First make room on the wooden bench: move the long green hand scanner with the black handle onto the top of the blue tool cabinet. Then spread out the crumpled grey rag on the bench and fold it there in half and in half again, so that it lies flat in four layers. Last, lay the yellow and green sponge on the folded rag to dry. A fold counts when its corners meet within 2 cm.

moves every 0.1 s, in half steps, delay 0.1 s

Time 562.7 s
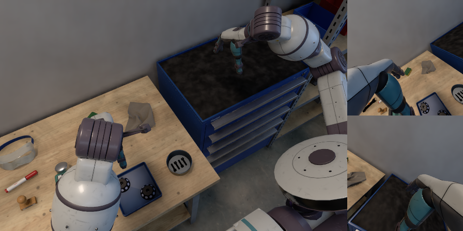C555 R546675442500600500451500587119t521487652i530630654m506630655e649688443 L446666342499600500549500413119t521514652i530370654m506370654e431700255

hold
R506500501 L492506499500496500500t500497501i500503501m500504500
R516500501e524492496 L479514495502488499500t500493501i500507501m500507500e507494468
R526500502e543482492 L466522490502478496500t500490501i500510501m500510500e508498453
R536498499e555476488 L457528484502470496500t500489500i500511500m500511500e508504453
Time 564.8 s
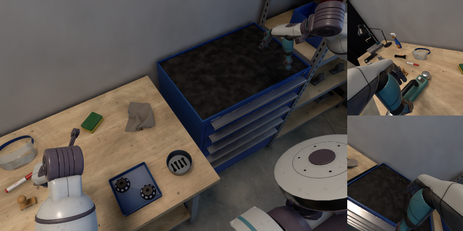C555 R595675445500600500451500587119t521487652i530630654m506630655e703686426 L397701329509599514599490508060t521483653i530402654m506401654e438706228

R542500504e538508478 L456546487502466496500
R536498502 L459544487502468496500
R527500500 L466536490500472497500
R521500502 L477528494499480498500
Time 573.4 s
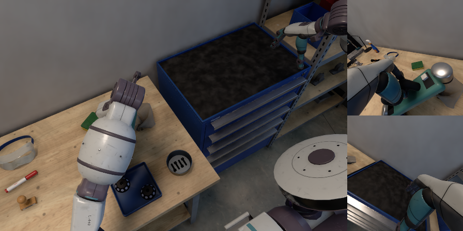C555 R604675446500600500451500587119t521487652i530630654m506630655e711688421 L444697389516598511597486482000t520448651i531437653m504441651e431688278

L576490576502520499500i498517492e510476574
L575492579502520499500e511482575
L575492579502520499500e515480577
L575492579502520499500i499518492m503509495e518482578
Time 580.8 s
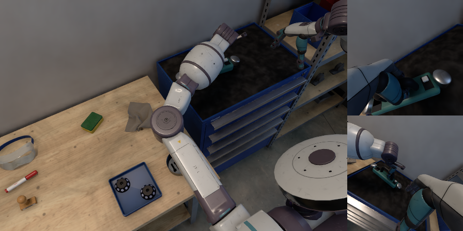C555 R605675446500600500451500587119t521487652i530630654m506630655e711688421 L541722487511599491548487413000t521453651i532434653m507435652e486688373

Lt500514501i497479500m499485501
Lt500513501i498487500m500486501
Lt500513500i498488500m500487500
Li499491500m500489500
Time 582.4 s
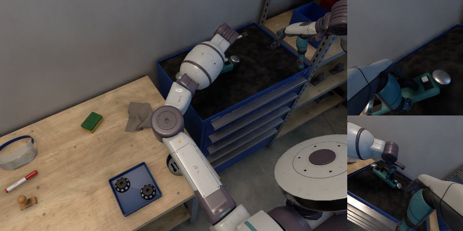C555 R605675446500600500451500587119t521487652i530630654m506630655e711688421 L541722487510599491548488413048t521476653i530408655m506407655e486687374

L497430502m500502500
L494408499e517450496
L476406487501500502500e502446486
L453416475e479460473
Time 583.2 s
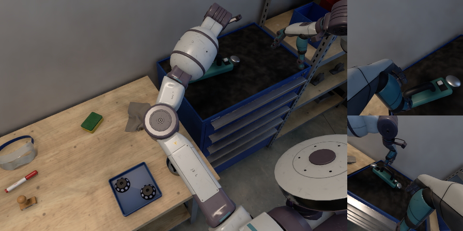C555 R605675446500600500451500587119t521487652i530630654m506630655e711687421 L524695479509599493547489412047t521476653i530409655m506408655e475676362

L409492447501502502500e432504438
L409498447501502502500e433512437
L410506446501504502500e436516437
L414518443501502502500e436518430
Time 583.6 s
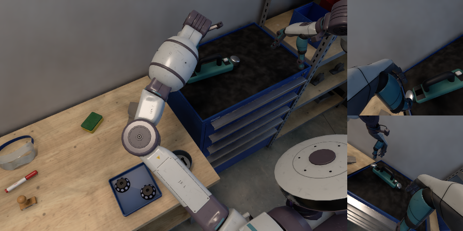C555 R605675446500600500451500587119t521487652i530630654m506630655e711688421 L504694468507600495546493411047t521476653i530409655m506408655e460678348

L416528439502502503500
L420534439
L421540440500502503500
L421540440500502503500e450528422
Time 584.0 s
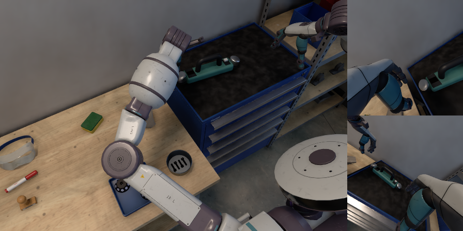C555 R605675446500600500451500587119t521487652i530630654m506630655e711688421 L485700455504600497544495411047t521476653i530409655m506408655e447685332

L423540439501502502500
L422538438501504502500
L422538438501502502500
L423542439501502502500e467526418
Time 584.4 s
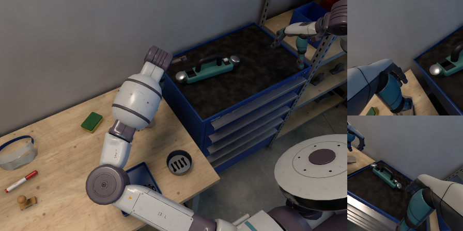C555 R605675446500600500451500587119t521487652i530630654m506630655e711688421 L468709441502600498543498410047t521476653i530409655m506408655e438693314

L424546441502502503500
L427550441502502503500
L433560447
L438570451
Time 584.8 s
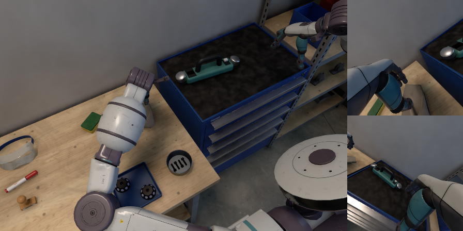C555 R605675446500600500451500587119t521487652i530630654m506630655e711688421 L452719429500600500541500409047t521476653i530409655m506408655e432700297

L446576455e488528435
L454574459
L465558468
L474542477
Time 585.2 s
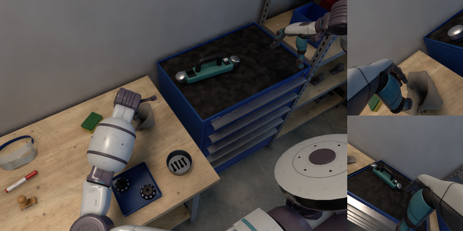C555 R605675446500600500451500587119t521487652i530630654m506630655e711687421 L441735420500600500541500409047t521476653i530409655m506408655e430706284

L486522490
L496508498
hold
hold
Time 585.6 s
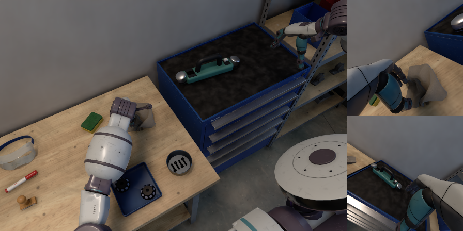C555 R605675446500600500451500587119t521487652i530630654m506630655e711687421 L438739418500600500541500409047t521476653i530409655m506408655e429707282

L498512501500508500500i500501500m500502500
L496526501500514500500t500496500i500505500m500505499
L494534502500516500500t500493500i500508500m500509500
L495530503500514500500t500490500i500510500m500511500
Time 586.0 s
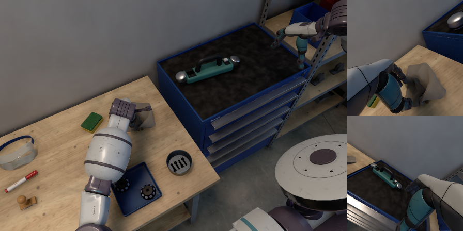C555 R605675446500600500451500587119t521487652i530630654m506630655e711687421 L438743418500600500535500406042t521474653i530412655m506411654e429709281

L498528501500508500500t500489500i500511500m500511500
L500526500t500490500m500506500
L500526500t500491500i500506500m500506500
L500524500t500499499i500503499m500502499
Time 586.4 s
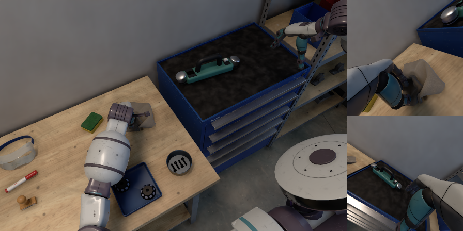C555 R605675446500600500451500587119t521487652i530630654m506630655e711687421 L437749418500600500530500405018t521462653i530423655m506423655e429712280

L500514500t501490497i499510497m500507498e499498496
L499510498t500499500i500502500m500502500
Lt500499500i500501500m501500500
Lt501490497i500505498m500503499
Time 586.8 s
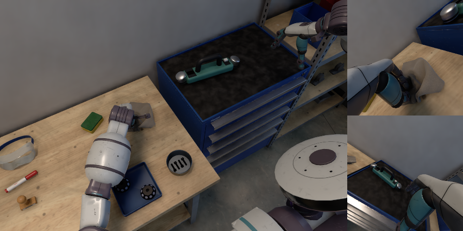C555 R605675446500600500451500587119t521487652i530630654m506630655e711687421 L437751418500600500530500405006t522456652i530430653m506428654e429711280

L498506497t502479492i500513495m500507497
L492506479499498498500t502482494i500511496m500506498
L487502458500494500500t501491497i500506498
L484502443500490500500t501495499i499505499m500500501
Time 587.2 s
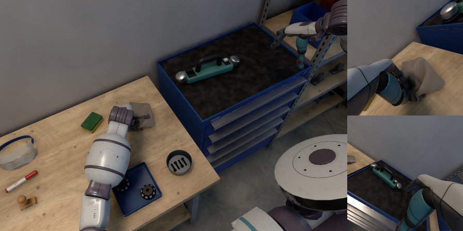C555 R605675446500600500451500587119t521487652i530630654m506630655e711688421 L436751415500600500531500405000t522446649i530434652m506434651e429711276

L485502440500490500500t501498500i499503499m500499501
L485504440499490498500t501501501i500502500m500498502
L483506438499490498500t501502501i500501500
L482506439497490500500t500504502i500500501
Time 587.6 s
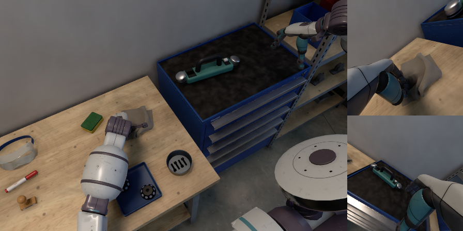C555 R605675446500600500451500587119t521487652i530630654m506630655e711688421 L433751403500600501538501408000t522448650i530433653m506432653e430712263

L479504439497490500500t500504502i500499501m500499501
L476504441497490500500t500504502
L472506444499490498500
L469506446500490500500
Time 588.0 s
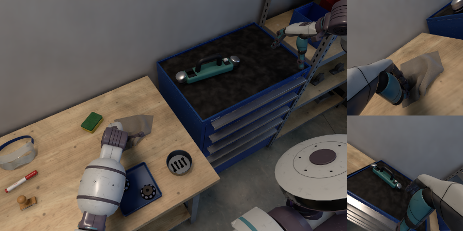C555 R605675446500600500451500587119t521487652i530630654m506630655e711688421 L429751390500600500545500411000t522452652i530433654m506432654e431711251

L466504445498490501500
L462504449497490500500t499503501
L458504451499490498500
L457504452500490500500
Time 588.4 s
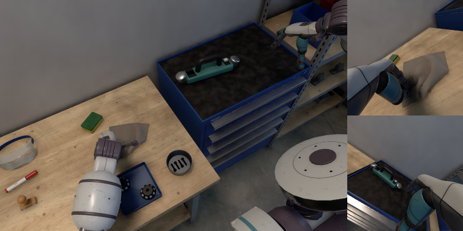C555 R605675446500600500451500587119t521487652i530630654m506630655e711688421 L421751379500600500552500414000t522452653i530432654m506432654e434711240

L453504455498490501500
L451504459498490501500
L451504461500490500500
L450504460500488500500
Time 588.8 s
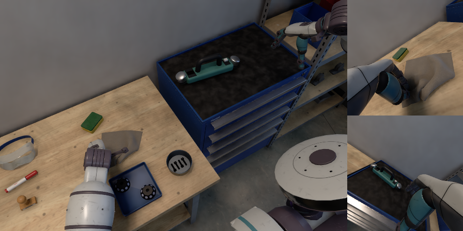C555 R605675446500600500451500587119t521487652i530630654m506630655e711688421 L411751369500600500558500419001t522453653i530432654m506431654e436710233

L450504460500490500500
L448504461498490501500
L451504461498490501500
L456504465500490500500
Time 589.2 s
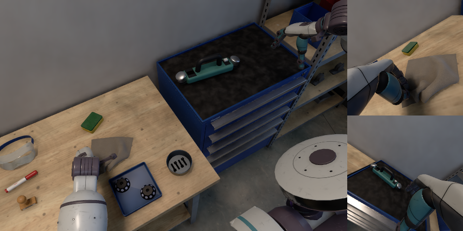C555 R605675446500600500451500587119t521487652i530630654m506630655e711688421 L401751361500600500564500423001t522453653i530432654m506431654e438710228

L462504470500492500500i500499501
L478504483
L491504494
hold
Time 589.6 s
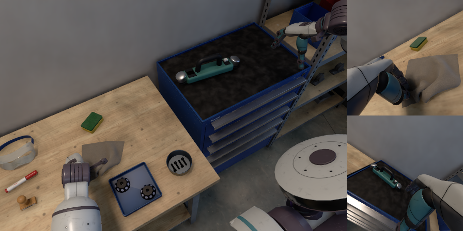C555 R605675446500600500451500587119t521487652i530630654m506630655e711688421 L395751356501600500567500426001t522454653i530432654m506431654e439709225

Lm500501501
L500498500m500500501
L498478501t499513502i500486503m499487503
L500458503500498500500t499536503i500469504m499464503
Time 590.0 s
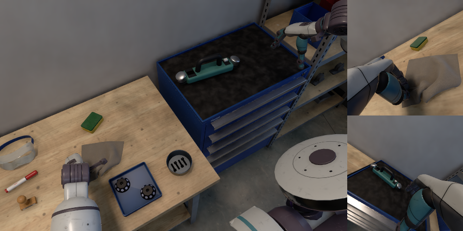C555 R605675446500600500451500587119t521487652i530630654m506630655e711688421 L395749356500600500567500426006t521456654i530429655m506429655e439709226

L504454512500492500500t500547500i500452500m500451500
L511464522500484500500t501541498i500464498m501463498
L514480534498474501500i500474496m501480497
L516492543500468503500m500491498
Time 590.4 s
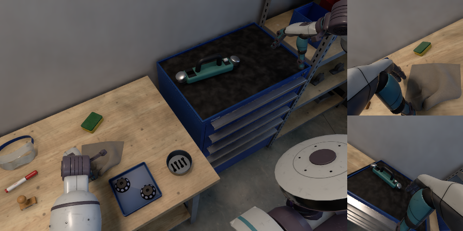C555 R605675446500600500451500587119t521487652i530630654m506630655e711687421 L397741360500600500576500435102t522505654i530383656m506382655e437709231

L517500549500464503500
L520500549498462501500
L520500549498462501500
L520500549500462503500m500499500
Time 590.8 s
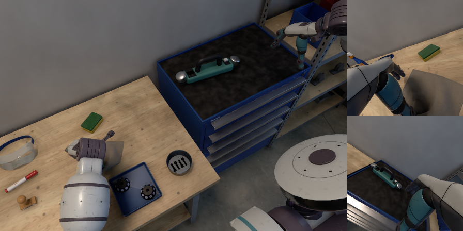C555 R605675446500600500451500587119t521487652i530630654m506630655e711687421 L400741370500600500591500458110t522508653i530377655m506377654e433711246

L520500549500462503500e484500578
L520500549498464501500
L518500551498464501500
L519502548498464501500
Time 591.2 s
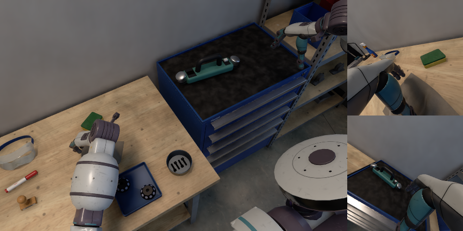C555 R605675446500600500451500587119t521487652i530630654m506630655e711688421 L405741381499600501599501485110t522508653i530377655m506377654e430712263

L516506540498466501500
L513508532500470503500
L509516523498482501500
L506522515498492501500
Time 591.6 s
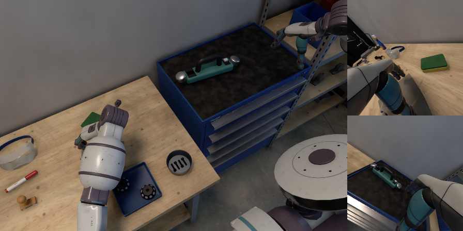C555 R605675446500600500451500587119t521487652i530630654m506630655e711688421 L407742388498600500600502506110t522508653i530377655m506377654e429713277

L502526506
L502530503
L501530502e500506497
L500528500e500502497
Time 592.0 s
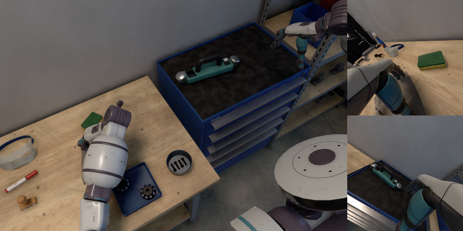C555 R605675446500600500451500587119t521487652i530630654m506630655e711688421 L408749389498600500600502508110t522508653i530377655m506377654e429715278

L499518498
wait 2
Lt499499500
L500502500500500500500
L500504500
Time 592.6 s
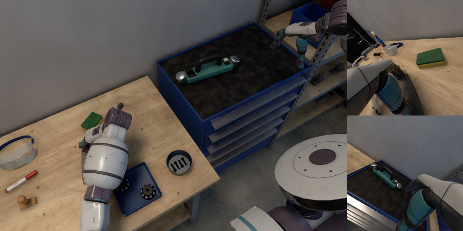C555 R605675446500600500451500587119t521487652i530630654m506630655e711687421 L408751389499600500600501508110t522508653i530377655m506376654e429715277

L500506500500500497500
hold
Lt499499500
hold
Lm500501501
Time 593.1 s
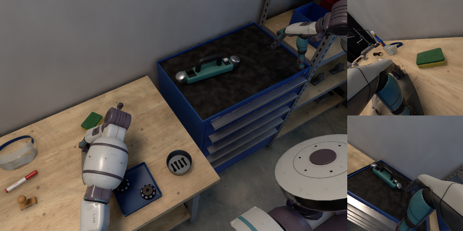C555 R605675446500600500451500587119t521487652i530630654m506630655e711687421 L408751389499600500600501508110t521507653i530377655m506376654e429715277

hold
Lt501500500
L503506500
L512506504500508500500m500501500
L527508508500518500500m500502500
L545508512499528498500
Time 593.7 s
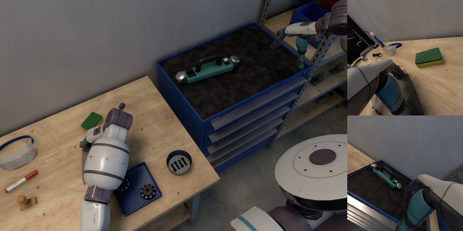C555 R605675446500600500451500587119t521487652i530630654m506630655e711687421 L411751390498600500600502501109t522507653i530377655m506376654e429716276

L556508514499534498500t500501500
L559508517502536499500
L557508519502536499500m500502501
L552508522500534497500
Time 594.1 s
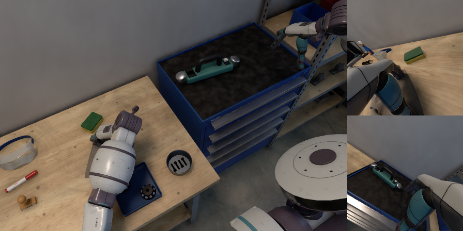C555 R605675446500600500451500587119t521487652i530630654m506630655e711687421 L422751393498600500597502476110t521507653i530377655m506376654e429716274

L549508524500530497500
L547508533500524500500
L548508540499518498500m501503500
L547510545500516497500
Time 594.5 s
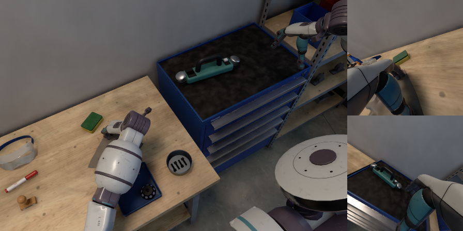C555 R605674446500600500451500587119t521487652i530630654m506630655e711687421 L432751399498600500591502459110t520508653i530377655m505377655e429717278

L545510549500516497500
L540508550500516497500m502502501
L536508555502516499500t502500501m502501501
L531508559502514499500
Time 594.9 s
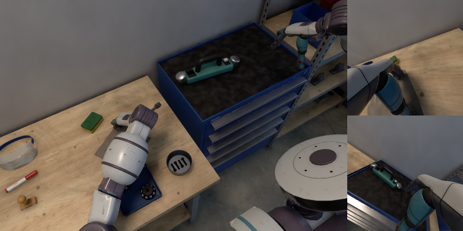C555 R605674446500600500451500587119t521487652i530630654m506630655e711687421 L441751410498600500586502449111t520508653i530377655m506378654e430719288

L527508559500510497500t502499501
L523508560499504498500t502498501
L517510562499498498500
L512508565t501500500i500501500m500501500
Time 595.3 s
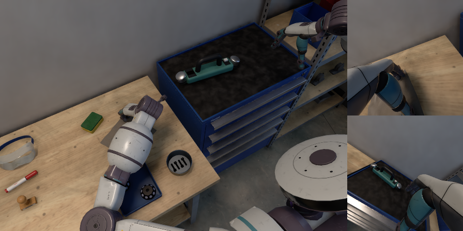C555 R605674446500600500451500587119t521487652i530630654m506630655e711687421 L446751422498600500584501447111t521509653i530377655m506378654e433720301

L509508565502498499500t500496501i500504501m500502500
L506510564502496499500t500493501i500506501m500503500
L506508564t500492502i500506501
L506508567500498500500t501494501i500503500
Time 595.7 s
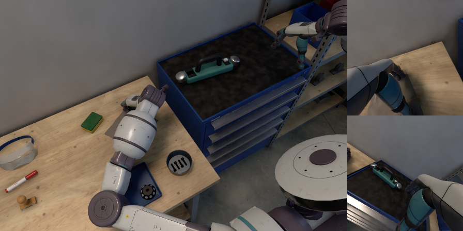C555 R605674446500600500451500587119t521487652i530630654m506630655e711687421 L447751436499600500586501449103t520505654i530382655m506381654e437721314

L506508567500496500500t501498501
L504510565t502500500i500499500
L505510563503496500500t502501500i500498500
L505510555t502501500
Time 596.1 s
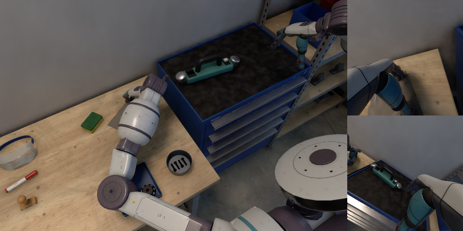C555 R605674446500600500451500587119t521487652i530630654m506630655e711687421 L448751449499600500587501451103t520505654i530382655m506382654e442721327

L503508547501498502500
L501508529t501500500i500499500
L501508512
L500508503502500499500t502499500i500499499m500499500
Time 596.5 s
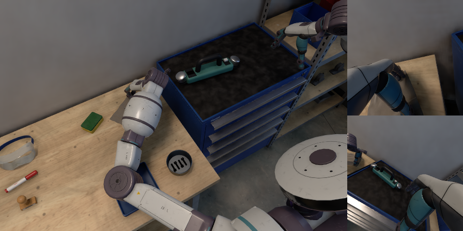C555 R605675446500600500451500587119t521487652i530630654m506630655e711687421 L449751456499600500588501452106t520507654i530381655m506381654e445721333

hold
hold
L496508508500508500500t501499500
L493508515500516500500
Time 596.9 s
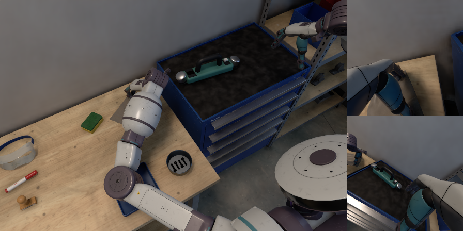C555 R605675446500600500451500587119t521487652i530630654m506630655e711687421 L449751456499600500587501450107t520508653i530380654m506381654e445721333

L489508522500522500500i500501500m500500501
L488508528500528500500
L486508529502532499500
L488508528502530499500t501498500m501500500
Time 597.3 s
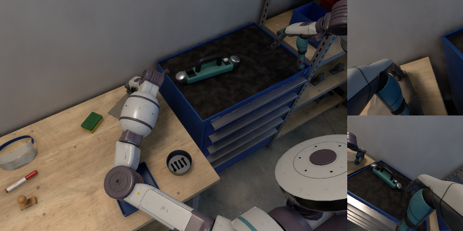C555 R605675446500600500451500587119t521487652i530630654m506630655e711687421 L447751462499600500575501434106t521508653i530381654m505382654e445721333

L489510522500524497500
L492510516500516497500t500498500
L494508509502508499500t500497500i500501500m500500501
Lm500500501
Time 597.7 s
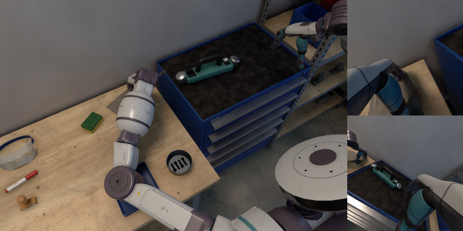C555 R605674446500600500451500587119t521487652i530630654m506630655e711687421 L445751465499600501567501425104t521507653i530382654m506383654e445722333

Lt500497501m500501501
Li500502500
Rt500501501i500499501m500498500 Lt500494501i500504500m500502500
Rt500505501i500495501m500495500 L500496500t500484502i500510501m500505500
R496502501t500508501i500492501m500492500 L500484500t501471501i500517501m500510500
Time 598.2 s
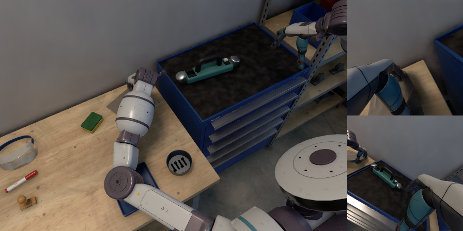C555 R605675446500600500451500587119t521487652i530629654m506629654e711688421 L445750465499600501566501425099t521504653i530385654m506384654e445722333

R475506496500498500500t500510501i500491500m500490500 L498478501t502464499i500522500m500513499
R450512491500494500500t500510500i500495498m500489500 L500478500t502470497i500519499m500512499
R500500500500500500500t500511500i500497498m500489500 L500502500t499514498i500497499m500500501
Rt500511500i500496499m500489500 Lt498521500i500494500m500499501
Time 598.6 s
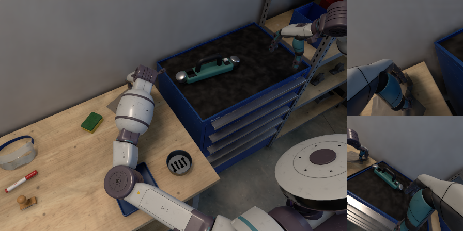C555 R599676445500600500449500586097t522500653i530616655m506617654e709687423 L445746465499600501566501425042t523466653i530408655m506398653e446721334

R522494504t500511500i500493500m500489500 Lt498518500i500496500m500502501
R502498499t500511500i500490500m500489500 L502494499t499500500i500506500m500508500
Rt500511500i500489500m500489500 Lt500492500i500510500m500511500
Rt500510500i500489500m500489500 Lt500489500i500511500m500511500
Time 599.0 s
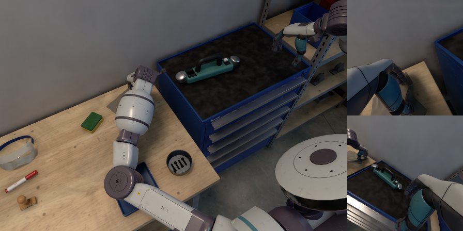C555 R603675446500600500450500587072t521513653i530608655m506603654e710688422 L445748465499600501566501425062t521486653i530405655m506401655e445721333

R501500502t500509500i500489500m500488500 L501500502t500488500i500511500m500511500
R490504500500498500500t500509500i500489500m500488500 L501496502t500489500i500511500m500511500
R467512499500496500500t500509500i500489500m500489500 L500490500t500490500i500511500m500511500
R438522499500492500500t500509500i500489500m500489500 L498486501t500490500i500506500m500511500
